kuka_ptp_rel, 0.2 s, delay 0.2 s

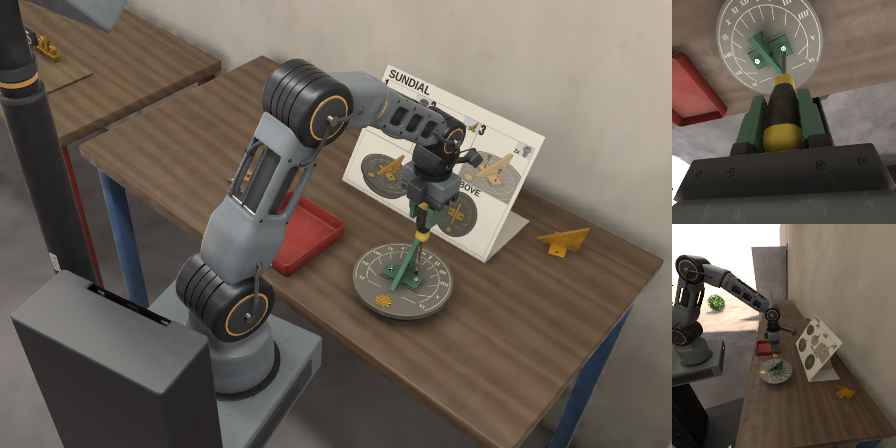R joints 21 23 104 0 53 -2, 478 -162 1071, 0 0 -100, -32 -95 0, 29. Torso joints 595. Base. Camera -531 -476 1982, 66 33 -67, 47 -88 3

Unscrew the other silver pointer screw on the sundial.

PTP_REL {A1 0.08, A2 0.17, A3 -0.07, A4 0.00, A5 -0.05, A6 21.51}
GRIP(0.4)
